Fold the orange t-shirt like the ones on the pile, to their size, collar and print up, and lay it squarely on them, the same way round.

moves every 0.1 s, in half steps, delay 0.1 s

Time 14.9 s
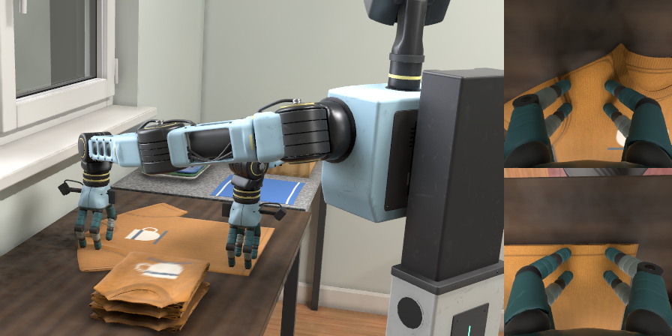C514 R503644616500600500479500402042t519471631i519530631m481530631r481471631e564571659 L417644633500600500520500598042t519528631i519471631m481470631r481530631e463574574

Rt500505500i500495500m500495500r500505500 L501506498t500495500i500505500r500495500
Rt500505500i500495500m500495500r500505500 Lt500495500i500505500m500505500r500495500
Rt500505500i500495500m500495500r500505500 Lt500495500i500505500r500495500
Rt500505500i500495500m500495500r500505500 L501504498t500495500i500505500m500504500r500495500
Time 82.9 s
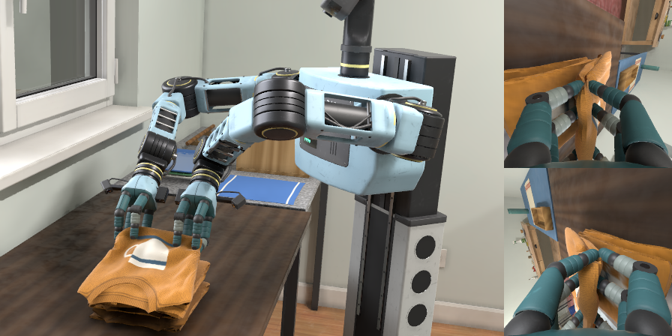C514 R446619571485563423512578561000t518507627i519521629m481509625r481489627e460567689 L476619564485562423488422439002t518506629i519488628m481488628r481508630e517548548

R502508513 L505508512497500500500
L503506508
R503502505
hold
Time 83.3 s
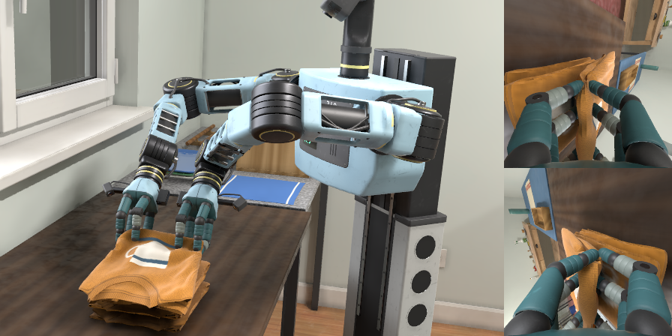C514 R446621573485562423512579560000t518507627i519521629m481509625r481489627e461568691 L477620566485561423488421440002t518506629i519488628m481488628r481508630e516549550

hold
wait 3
R500500500
hold
hold
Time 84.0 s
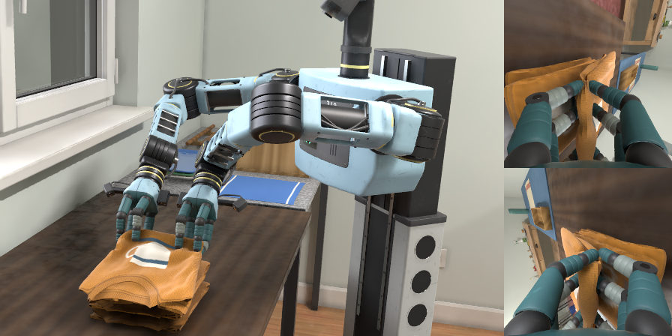C514 R446621573485562423512579561000t518507627i519521629m481509625r481489627e461568691 L477621566485561422488421440002t518506629i519488628m481488628r481508630e516550550

hold
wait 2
R502502504 L502500504
R502504507 L503504508
R502506510 L504508511
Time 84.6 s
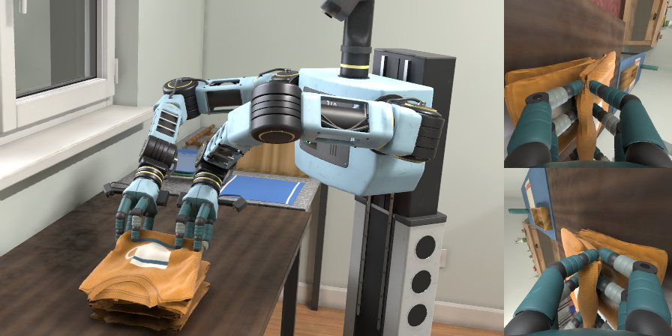C514 R446621573485562423512579561000t518507627i519521629m481509625r481489627e461568690 L477621567485561422488421440002t518506629i519488628m481488628r481508630e516550550

R504508514497500500500 L504510514499500502500
R505510515 L504512517
R507510516 L506512518
R508510518497500500500 L507512519497500500500
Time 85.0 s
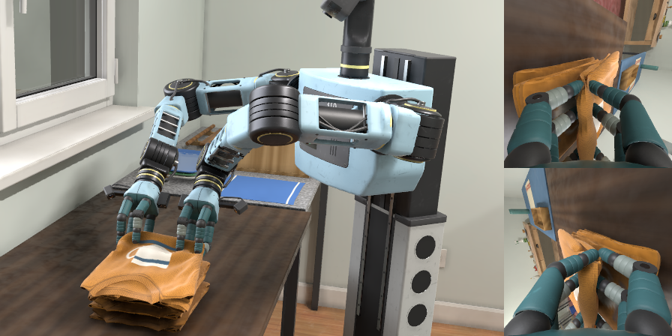C514 R446623575485561422512579560000t518507627i519521629m481509625r481489627e461569692 L477623569484561422488421440002t518506629i519488628m481488628r481508630e515551552

R507510519 L507510519
R504510520 L504510520497500500500
R506510518499500502500 L503510518
R504510520497500500500 L504508520497500500500
